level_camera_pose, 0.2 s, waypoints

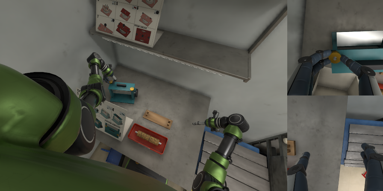R 427 805 261, 8 98 16, 96 -3 -27, 126, tips 0 -75 146, 12 74 147, -12 74 147. L -278 789 645, 0 100 0, 97 0 -24, 20, tips 0 20 144, 12 -18 146, -12 -16 146. Base. Head 26 57. Camera 1808, 0 84 54, 100 0 0
R607701315508598516596497473126t500500500i500500500m500500500 L430697411500600500597500476020t500500500i500500500m500500500 B500500500 E500500

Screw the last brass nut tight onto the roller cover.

L430697411500600500596500472006t500468484i500530485m500524489 E499500
